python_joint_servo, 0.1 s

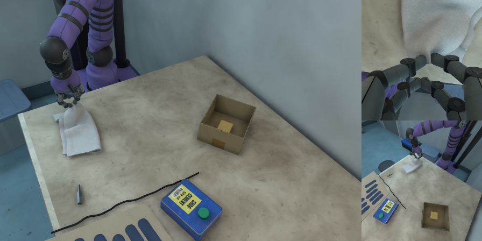R joints -20 14 -66 108 6 81 36, 312 -211 87, -25 11 -96, 8 -99 -13, 3, tips 18 0 143, 18 18 148, -18 4 148, -18 -7 148. Torso joints 260. Camera 1158 -376 801, -55 44 -71, 56 83 8
arm.servo_j([-0.349, 0.236, -1.154, 1.889, 0.110, 1.414, 0.623])
arm.gripper.move(0.003)
arm.move_thumb(0.018, 0.000, 0.143)
arm.move_index(0.018, 0.018, 0.148)
arm.move_middle(-0.018, 0.004, 0.148)
arm.move_ring(-0.018, -0.007, 0.148)
torso.move(0.260)

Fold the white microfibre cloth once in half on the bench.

arm.servo_j([-0.389, 0.230, -1.186, 1.899, 0.117, 1.418, 0.660])
arm.gripper.move(0.000)
arm.move_thumb(0.018, 0.001, 0.143)
arm.move_index(0.018, 0.014, 0.146)
arm.move_middle(-0.018, -0.013, 0.140)
arm.move_ring(-0.018, 0.009, 0.140)
